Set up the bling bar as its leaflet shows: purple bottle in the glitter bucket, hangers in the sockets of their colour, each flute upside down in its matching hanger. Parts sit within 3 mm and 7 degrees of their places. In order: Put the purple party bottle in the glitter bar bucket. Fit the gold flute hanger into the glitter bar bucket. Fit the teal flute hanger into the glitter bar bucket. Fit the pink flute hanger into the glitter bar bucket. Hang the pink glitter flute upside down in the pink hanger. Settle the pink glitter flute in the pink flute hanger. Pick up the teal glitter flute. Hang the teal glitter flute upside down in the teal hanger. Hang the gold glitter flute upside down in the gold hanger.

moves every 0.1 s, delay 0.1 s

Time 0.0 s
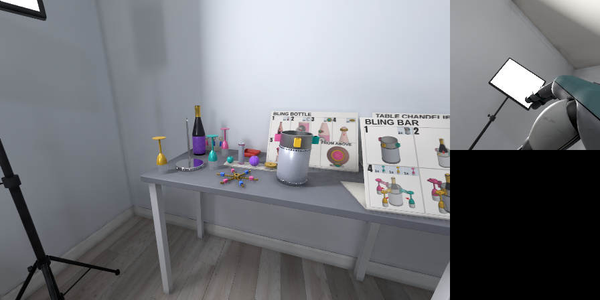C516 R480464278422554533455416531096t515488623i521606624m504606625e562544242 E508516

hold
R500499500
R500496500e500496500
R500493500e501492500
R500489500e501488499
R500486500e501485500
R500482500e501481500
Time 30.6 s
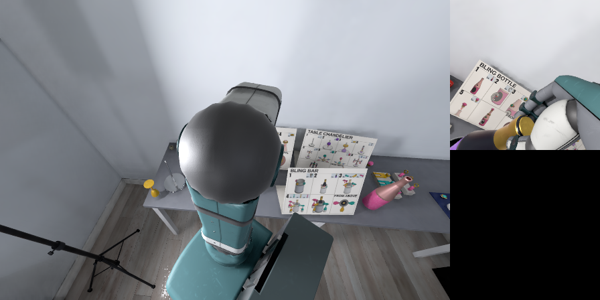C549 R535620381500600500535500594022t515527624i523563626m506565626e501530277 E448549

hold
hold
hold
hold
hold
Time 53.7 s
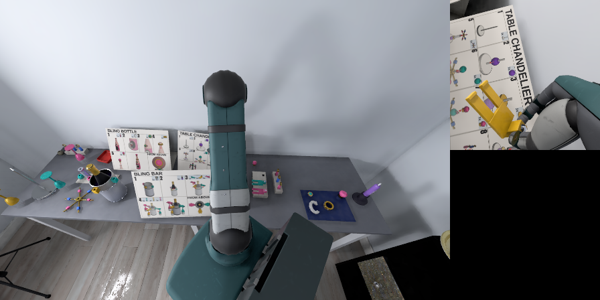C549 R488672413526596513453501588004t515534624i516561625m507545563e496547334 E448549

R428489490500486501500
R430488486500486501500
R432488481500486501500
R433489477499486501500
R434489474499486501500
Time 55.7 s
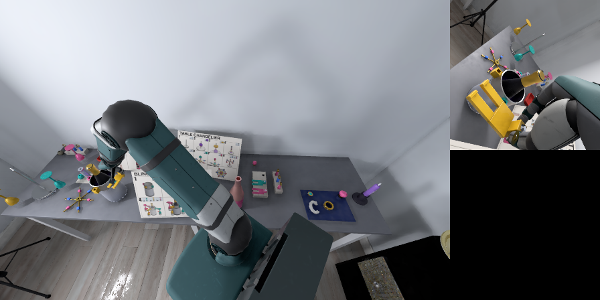C549 R369667361506596526402502518004t516534624i516561625m507545563e449557314 E448549

R462532499500497501500
R468528500500498501500
R474522499500498501500
R480516498
R488509498
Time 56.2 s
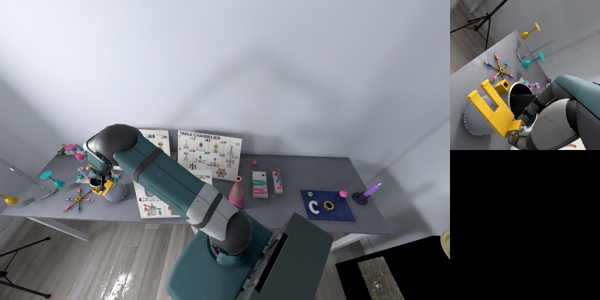C549 R352681361505596526401501513004t516534624i516561625m507545563e437572317 E448549

R495504499
hold
hold
R490500499501499501500
R479500498501498501500
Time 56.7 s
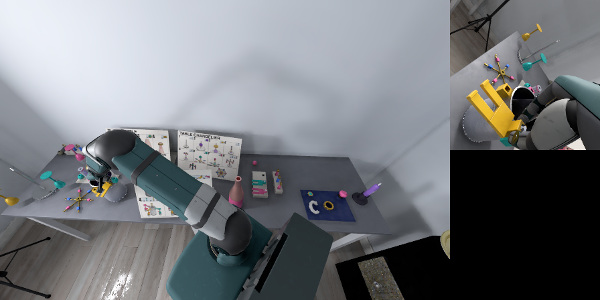C549 R350683361504596526401501513004t516534624i516561625m507545563e436574317 E448549

R470500496500497501500
R466499494500497501500
R466498493500497502500
R469499494
R475503495500498502500
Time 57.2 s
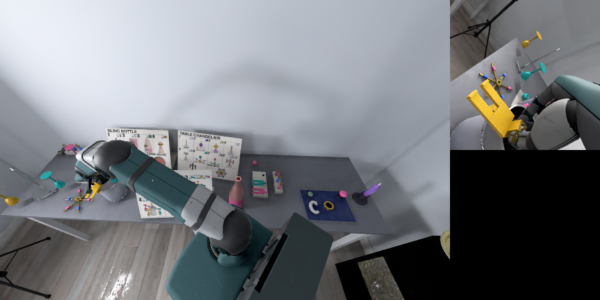C549 R334682359501596527400499508004t516534624i516561625m507545563e430585315 E448549

R481506496
R489508497
R496509498
R499506499
R500503499501499500500
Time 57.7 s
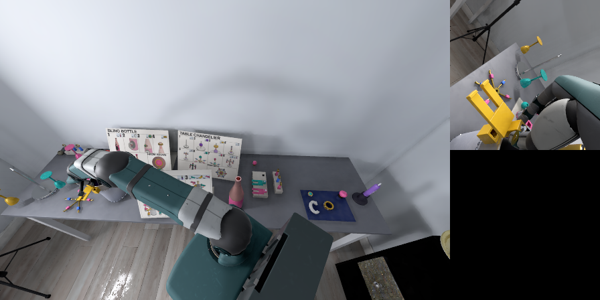C549 R327686357500596527400498507004t516534624i516561625m507545563e427592315 E448549

hold
R500500500500500500500
hold
hold
hold
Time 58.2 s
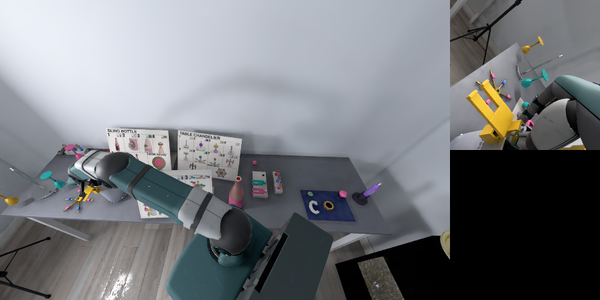C549 R327686357499596527400498506004t516534624i516561625m507545563e427592315 E448549

hold
R501499500
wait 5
R500501499
R500502499
R500502499
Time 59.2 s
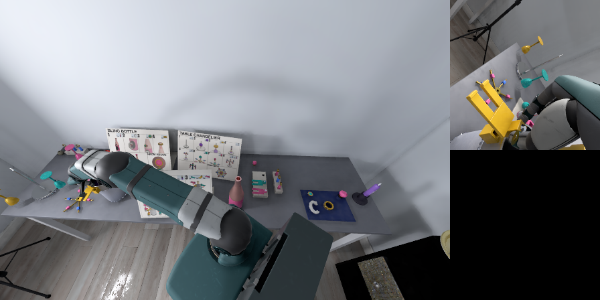C549 R327686357499596527400498506004t516534624i516561625m507545563e427592315 E448549

R500502500
R500502500
R500502500
R500502499
R500502499
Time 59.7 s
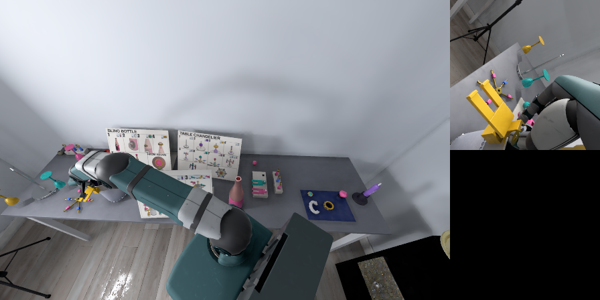C549 R327688357499596527400498506004t516534624i516561625m507545563e427593315 E448549

R500502500
R500503501
R500505501
R500505500
R500505499
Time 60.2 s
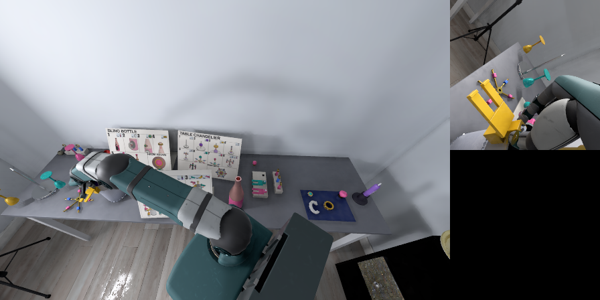C549 R327689357499596527400498506004t516534624i516561625m507545563e427594315 E448549

R500505499
R500506500
R500505500
R500504500
R500504500
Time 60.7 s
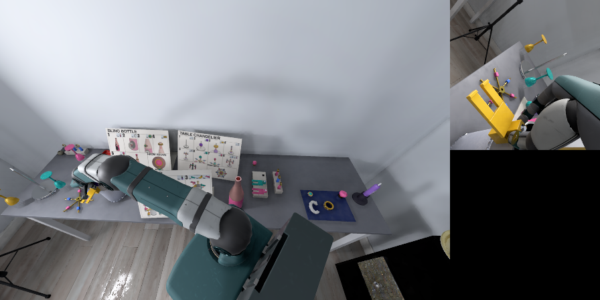C549 R327692357499596527400498506004t516534624i516561625m507545563e426596315 E448549

R500503500
hold
hold
Rt502513496i501487495
R500499500t500504499i500495499
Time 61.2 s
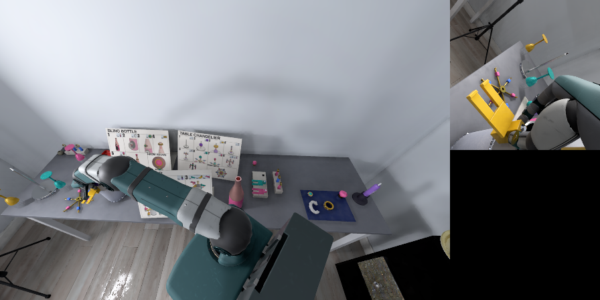C549 R327693357499596527400498506004t516534624i516561625m507545563e426597315 E448549

R500498500t500499500i500501500
R499497500t500497500i501503500
R499494500t500495500i501505500
R500490500t500492500i500508500m500499505
R500485500i499506500m500498507
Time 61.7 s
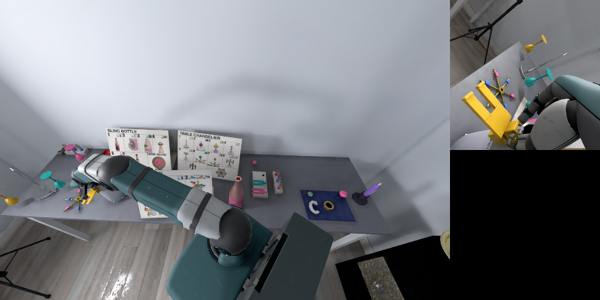C549 R327691357499596527400497506013t516528624i516566625m507544563e427595315 E448549

R499482500t500496500i499503500m500499509
R499481500
R500483500t499500500m500501504
R501489500
R501496500500500500500m500500502
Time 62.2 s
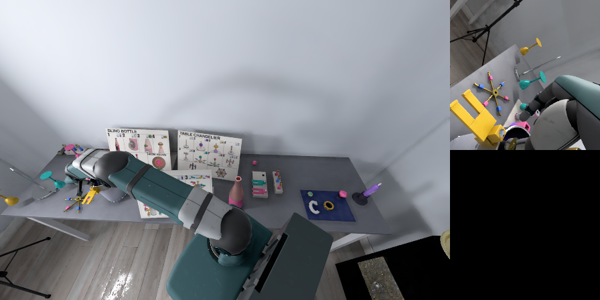C549 R327683357499596527400497506018t515524624i516570625m507544573e428590315 E448549

hold
hold
R510493503500501500500t500498500i499502500
R522484506
R534473509501503500500
R542467511500504500500
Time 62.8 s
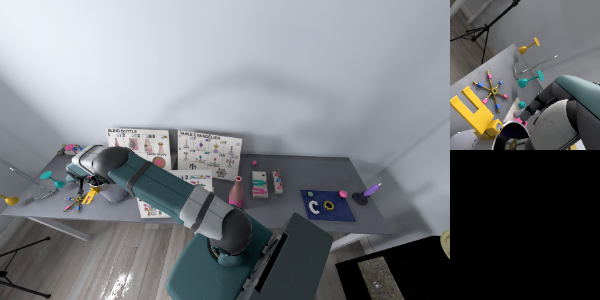C549 R332678358499596528400497507020t515522624i515571625m507543574e432580315 E448549

R549464514500505499500
R553464517501505499500
R556469524501506499500
R556476530500508499500
R555485536500510499500
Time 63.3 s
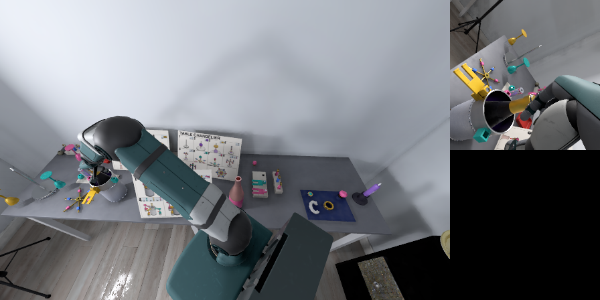C549 R358661367501596529401496517020t515522624i515572625m507543574e449557315 E448549

R554493541500510499500
R553500545500511498500
R552504547500511499500
R552506545500512499500
R555507542500512499500
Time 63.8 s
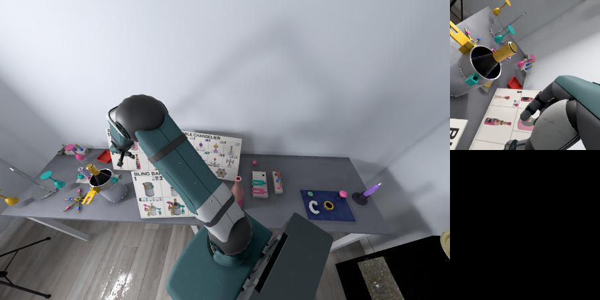C549 R384660387508596528406497535020t515522624i515572625m507543574e460552322 E448549

R558506540500512499500
R561506538501512499500
R562506535501512499500
R563508532501512499500
R565509529501512499500
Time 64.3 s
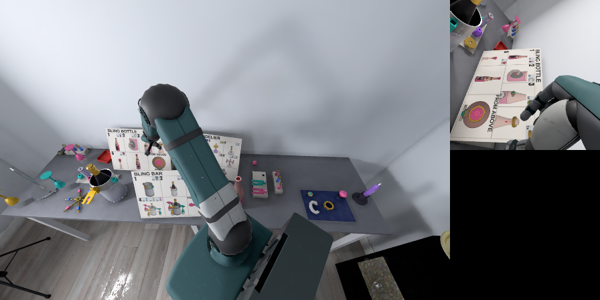C549 R414663405514595526416498554020t515522624i515572625m507543574e471550329 E448549

R566509525501512499500
R566507522500512499500
R566507520500512499500
R567508517500513499500
R568508513501513499500
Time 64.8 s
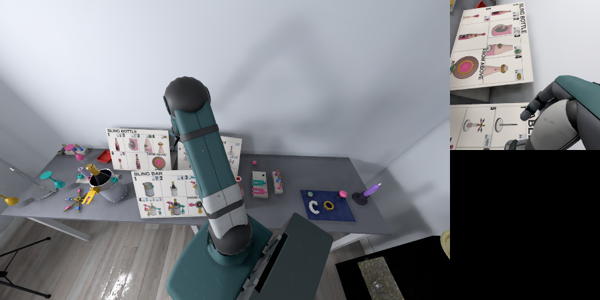C549 R446667416521595523429498571020t515522624i515572625m507543574e482550334 E448549

R570508509500513499500
R570508506500513499500
R570507503500513499500
R569507501501513499500
R570507497500513499500
